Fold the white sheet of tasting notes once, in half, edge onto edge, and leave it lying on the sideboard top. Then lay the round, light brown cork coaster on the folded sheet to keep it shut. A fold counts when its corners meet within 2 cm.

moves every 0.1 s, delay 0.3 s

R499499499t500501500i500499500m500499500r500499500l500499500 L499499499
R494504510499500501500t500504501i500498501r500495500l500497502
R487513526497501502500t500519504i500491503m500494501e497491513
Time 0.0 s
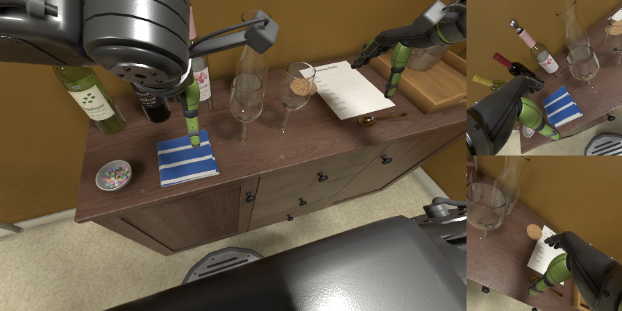C556 R584571356499600500474500596096t515488623i521606624m504606625r487607622l472604602e621572284 L481564317500600500528500404096t515512623i521394624m504394625r487393622l472396602e411510284

R484519537495502503500t500508501i500492501m500495500r500495500l500494503e488496526
R482521543494502504500i500495500m500496500r500495500l500498501e478507535
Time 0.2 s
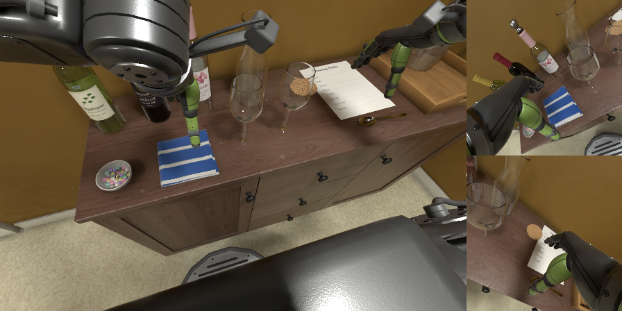C556 R583572358499600499473500596096t515489623i521604625m504606625r487605622l472603603e621570285 L481564317500600500528500404096t515512623i521394624m504394625r487393622l472396602e411510284

R480521545495501505500i500493499m500489500r500490500l501492504
R478521545495501505500t500501499i500498499m500490500r500495500l500495503
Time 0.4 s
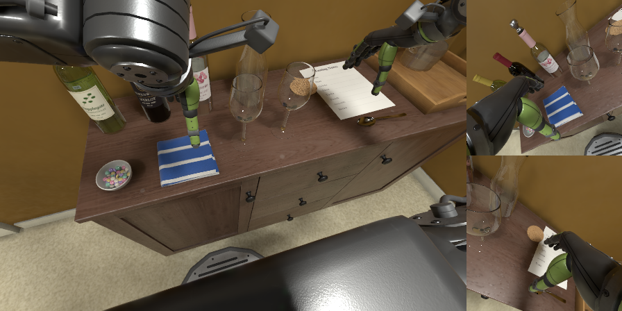C556 R581575363497600497474503597089t515498626i521600626m504603626r488602622l472602604e620569287 L481564317500600500528500404096t515512623i521394624m504394625r487393622l472396602e411510285

R478521544495501504500t500510500i500490500m500489500r500489500l500494503
R479521544496501504500i500495500m500496500r500495500l500496502
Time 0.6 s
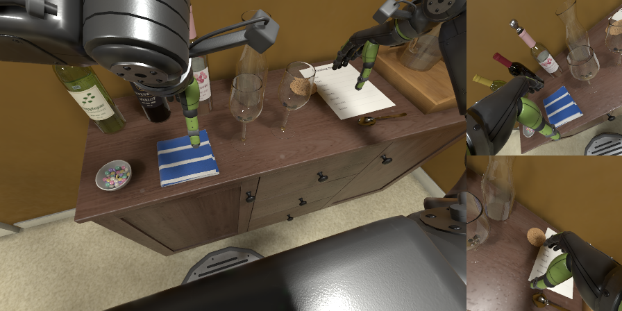C556 R576581375493599490475508597084t515498625i521595626m504599626r488597622l472598605e612572298 L481564317500600500528500404096t515512623i521394624m504394625r487393622l472396602e411510284

R480521544496501504500t500512500i500489500m500490500r500488500l500490501
R480521544496501504500t500507500i500497500m500497499r500494500l500493501
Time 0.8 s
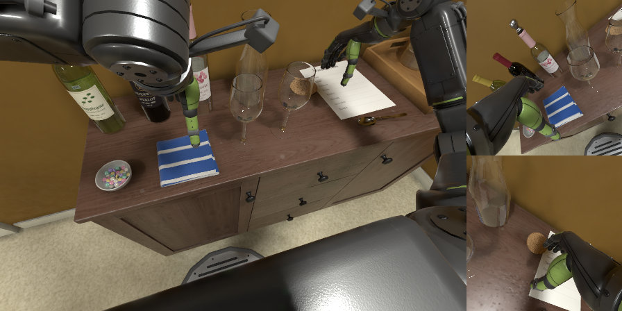C556 R571586384490598486476511596075t515501624i521592625m504591626r488593622l472593608e604574307 L481564317500600500528500404096t515512623i521394624m504394625r487393622l472396602e411510284

R482519541496501504500t500501500i500498500m500497500r500497500l500498500
R485515533497500503500t500503500i500495500m500495500r500495500l500496500
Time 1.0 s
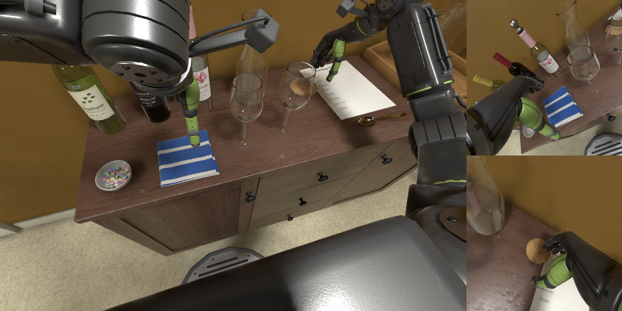C556 R568590392487598483476514596066t515507625i521587625m504589626r488588622l472591609e600574310 L481564317500600500528500404096t515512623i521394624m504394625r487393622l472396602e411510284

R488512527498500503500i500495500m500495500
R489511524498501502500i500495500m500495500r500495500
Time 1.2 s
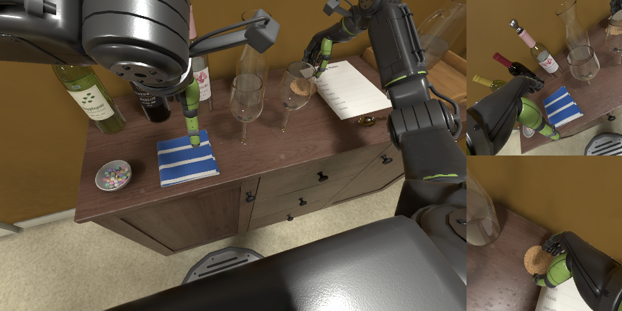C557 R563596403483596478476518595058t515512625i521584625m504585625r488583622l472585609e587571320 L481564317500600500528500404096t515512623i521394624m504394625r487393622l472396602e411510284

R492507515t500504500i500495500m500495500r500496500l500496500
Rt500504500
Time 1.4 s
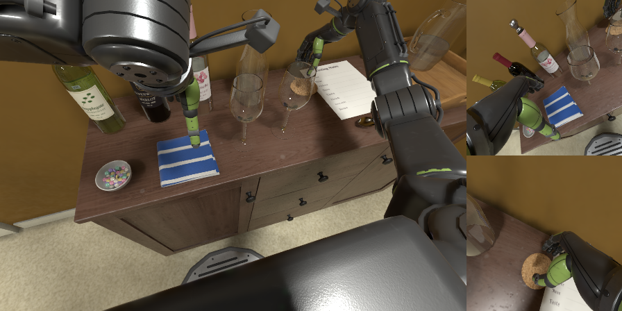C557 R560599408480595475475519595052t515513625i521580625m504581625r488580622l472582610e580567325 L481564317500600500528500404096t515512623i521394624m504394625r487393622l472396602e411510284

R499499500501500500500t500504500m500497500
Rt501510498i500494499m500497499
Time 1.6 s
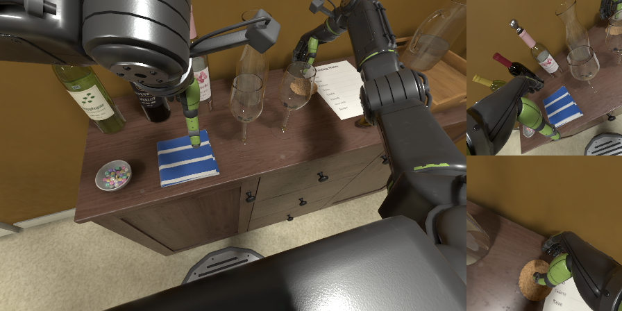C557 R558601412479594474475521595049t515514625i521578626m504578625r488578622l472580609e574562328 L481564317500600500528500404096t515512623i521394624m504394625r487393622l472396602e412510284

R499498498t500501500i500499500m500499500
Ri500501500
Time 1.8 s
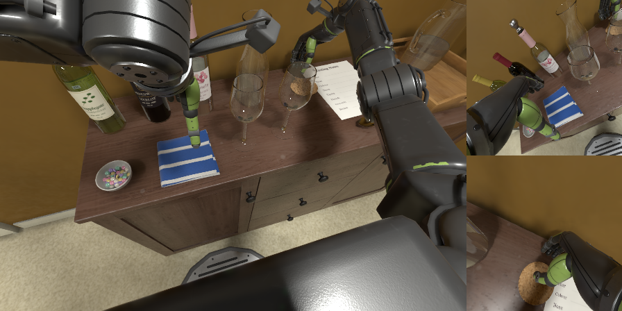C557 R558601413480594474475520595044t515517625i521575626m504576625r488576622l472578609e574562328 L481564317500600500528500404096t515512623i521394624m504394625r487393622l472396602e412510284

hold
hold
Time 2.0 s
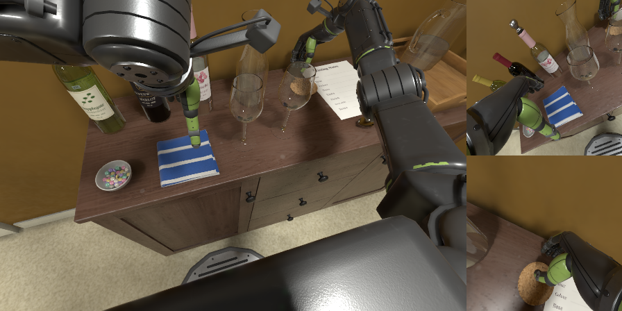C557 R558601413479594474475520595036t516522624i521572625m504574625r488576622l472578609e574562328 L481564317500600500528500404096t515512623i521394624m504394625r487393622l472396602e411510284

hold
R499498498
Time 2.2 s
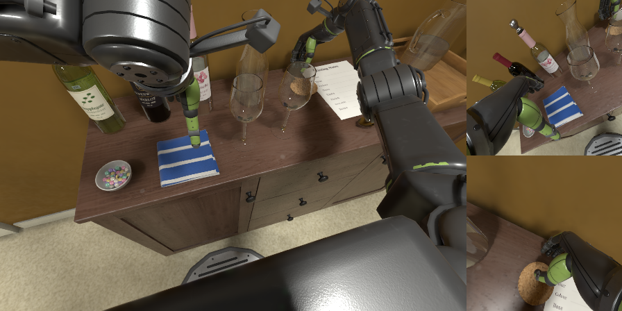C557 R558601413479594475475520595040t515519624i521574625m504575625r488576622l472578609e574562328 L481564317500600500528500404096t515512623i521394624m504394625r487393622l472396602e412510284

R499497497
hold
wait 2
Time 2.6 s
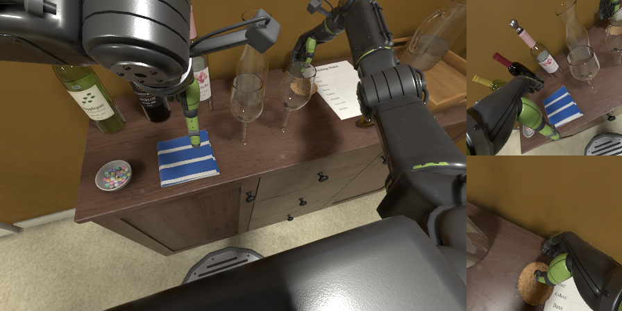C557 R558601413479594475475520595042t515518625i521575625m504575625r488576622l472578610e574562328 L481564317500600500528500404096t515512623i521394624m504394625r487393622l472396602e411510284

R498510497
R497521496
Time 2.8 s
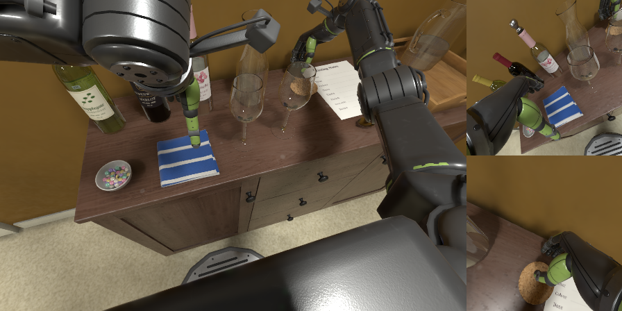C557 R558601412479594474475520595042t515518625i521575625m504575625r488576622l472578609e574562328 L481564317500600500528500404096t515512623i521394624m504394625r487393622l472396602e411510284

R498522496
R499516496
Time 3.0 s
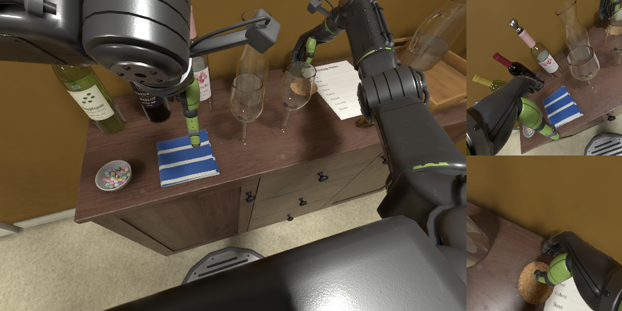C557 R558602412479595475475520595042t515518625i521575625m504575625r488576622l472578610e575564327 L481564317500600500528500404096t515512623i521394624m504394625r487393622l472396602e412510284

R501509488
R504503479
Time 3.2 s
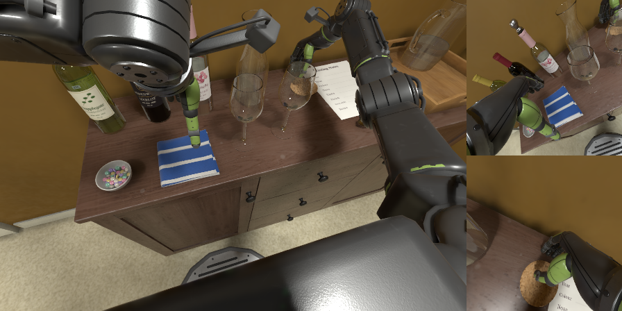C557 R558608412479594474475520595042t515518625i521575625m504575625r488576622l472578610e575567327 L481564317500600500528500404096t515512623i521394624m504394625r487393622l472396602e411510284

R507500474
R507500472
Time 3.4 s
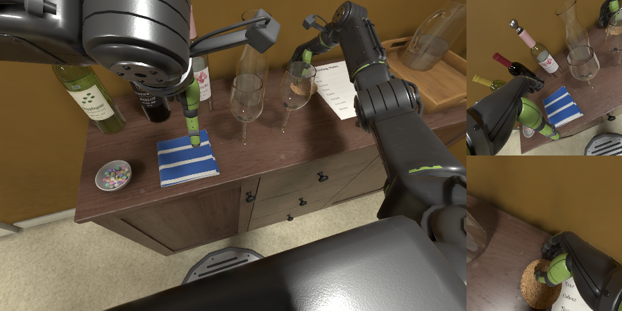C557 R558610410479595475475520595042t515518625i521575625m504575625r488576622l472578610e577571325 L481564317500600500528500404096t515512623i521394624m504394625r487393622l472396602e412510284

R507500472
R507499472
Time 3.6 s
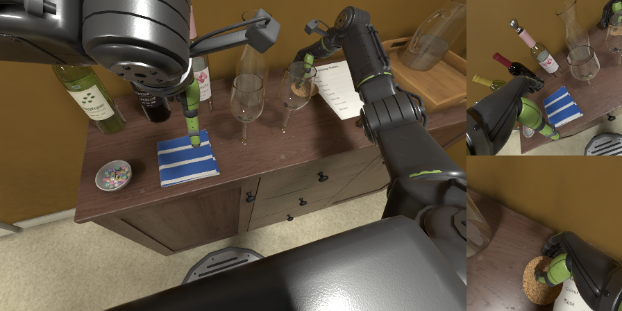C557 R560611405480595475475520595042t515518625i521575625m504575625r488576622l472578610e583576320 L481564317500600500528500404096t515512623i521394624m504394625r487393622l472396602e411510284

R507499473
R506500473499499501500
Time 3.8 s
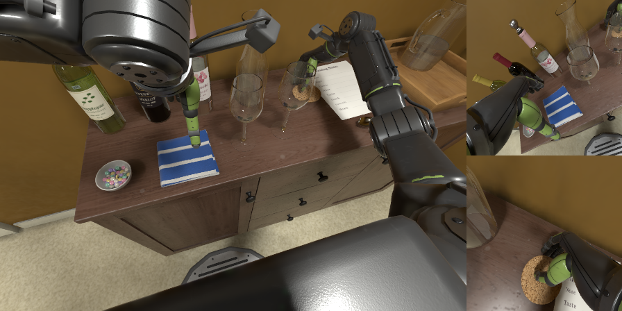C556 R561611399480595476475519595042t515518625i521575625m504575625r488576622l472578610e589580316 L481564317500600500528500404096t515512623i521394624m504394625r487393622l472396602e411510284

R507500473e521503481
R507500472
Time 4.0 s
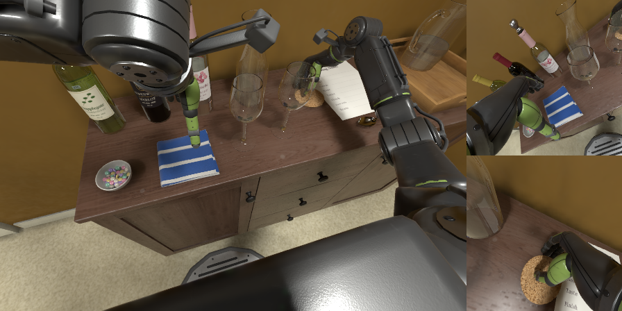C556 R563611393480595476476519595042t515518625i521575625m504575625r488576622l472578610e593582311 L481564317500600500528500404096t515512623i521394624m504394625r487393622l472396602e411510284

R507500472
R507500472
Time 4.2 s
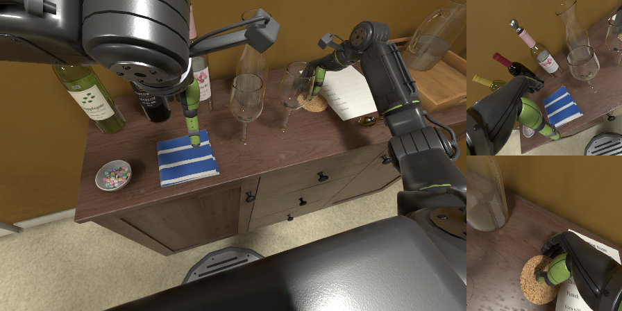C556 R564611389479595476475519595042t515518625i521575625m504575625r488576622l472578610e596583309 L481564317500600500528500404096t515512623i521394624m504394625r487393622l472396602e411510284

R507500473498500500500
R507500473
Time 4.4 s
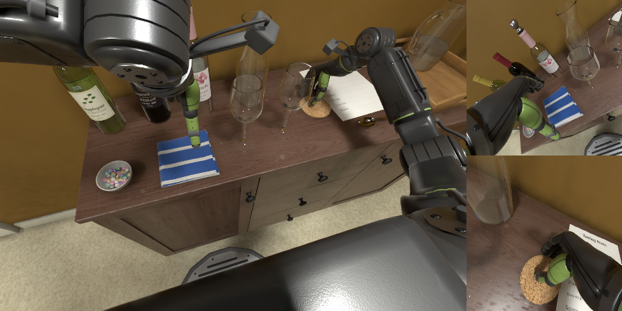C556 R566611382479595476475519595042t515518625i521575625m504575625r488576622l472578610e603584302 L481564317500600500528500404096t515512623i521394624m504394625r487393622l472396602e411510284

R507500473r499500500
R507500473
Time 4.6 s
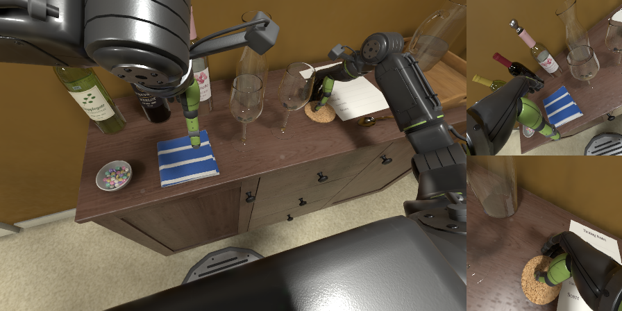C556 R567611378479595476475519595042t515518625i521575625m504575625r488576622l472578610e605584300 L481564317500600500528500404096t515512623i521394624m504394625r487393622l472396602e411510284

R507501473
R507501473
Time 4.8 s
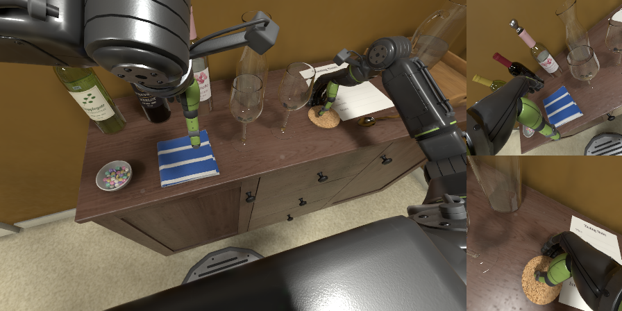C556 R569611371480595475475520595042t515518625i521575625m504575625r488576622l472578610e611583292 L481564317500600500528500404096t515512623i521394624m504394625r487393622l472396602e411510284

R507500472
R507500472
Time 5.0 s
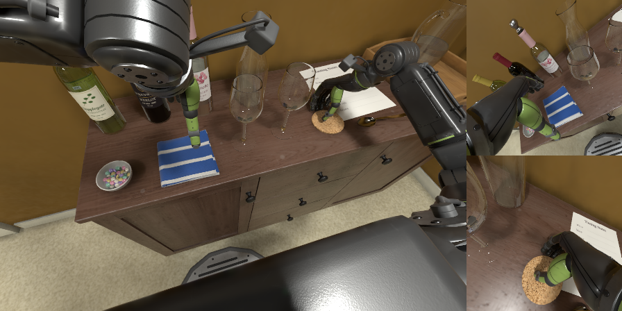C556 R571611367480595475475520595042t515518625i521575625m504575625r487576621l472578610e613583290 L481564317500600500528500404096t515512623i521394624m504394625r487393622l472396602e411510284

R507500474
R507500475
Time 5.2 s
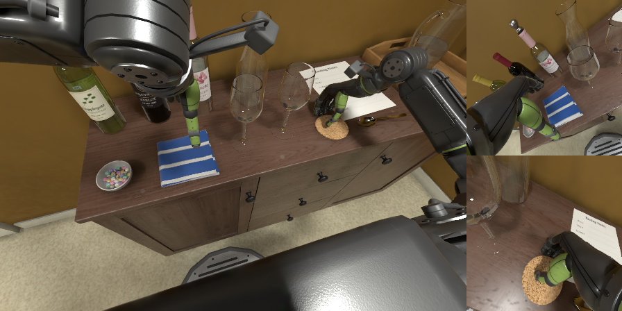C556 R572611360480595475475519595042t515518625i521575625m504575625r487576621l472578610e618580282 L481564317500600500528500404096t515512623i521394624m504394625r487393622l472396602e411510284

R506500479
R505500483r501500500
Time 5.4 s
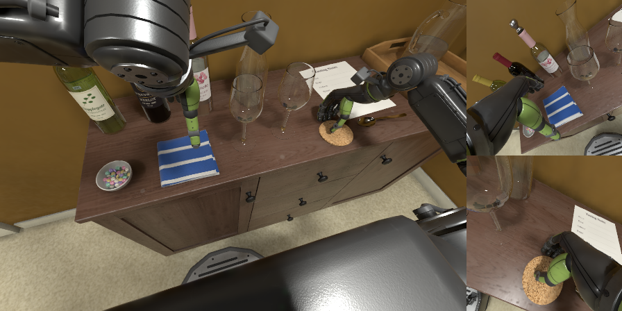C556 R574611354480595475475519595042t515518625i521575625m504575625r487576621l472578610e621580276 L481564317500600500528500404096t515512623i521394624m504394625r487393622l472396602e411510284

R504500487
R503500490
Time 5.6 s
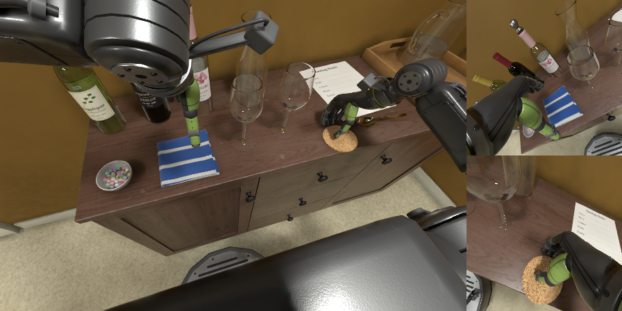C556 R575611349480595475475519595042t515518625i521575625m504575625r487576621l472578610e621581272 L481564317500600500528500404096t515512623i521394624m504394625r487393622l472396602e411511285

R501500494r500500501
hold
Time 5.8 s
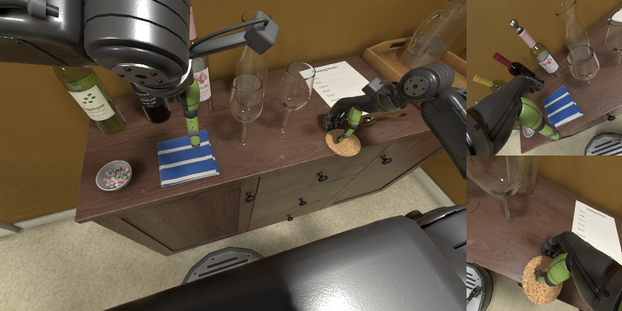C556 R576611347480595475475520595042t515518625i521575625m504575625r487576621l472578610e621582270 L481564317500600500528500404096t515512623i521394624m504394625r487393622l472396602e411510285

hold
hold
